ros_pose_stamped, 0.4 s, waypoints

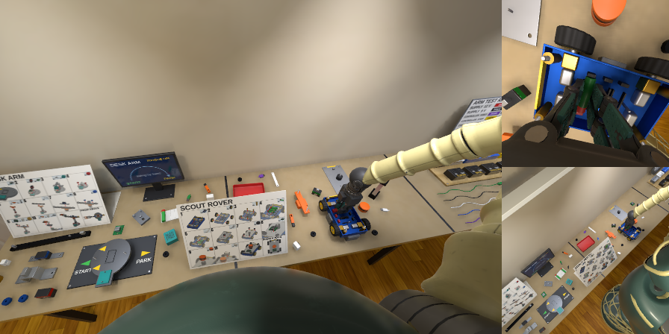R 545 -535 831, 1 0 -100, -100 1 -1, 17. Base. Camera 128 -16 1673, 66 -12 -74, -18 -98 0
pose: {position: {x: 0.5446, y: -0.5347, z: 0.8312}, orientation: {x: -0.705, y: 0.709, z: -0.005, w: 0.002}}
gripper: {position: 0.0170}
base: {forward: 0.0000, left: 0.0000, turn_left: 0.000}

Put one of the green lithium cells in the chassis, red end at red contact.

pose: {position: {x: 0.5439, y: -0.5346, z: 0.8310}, orientation: {x: -0.705, y: 0.709, z: -0.003, w: 0.001}}
gripper: {position: 0.0312}
base: {forward: -0.0001, left: 0.0000, turn_left: 0.000}
